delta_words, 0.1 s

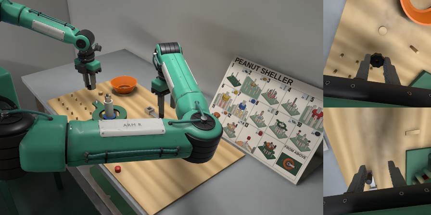R 27 592 916, 0 100 0, -76 0 -65, 45. L -307 644 1169, 0 100 0, 84 0 -54, 27. Camera 723, 1 54 84, 100 -1 0

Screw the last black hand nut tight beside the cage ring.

R right 0 L right 9 up 24 near 26 tipaway 0 close 5
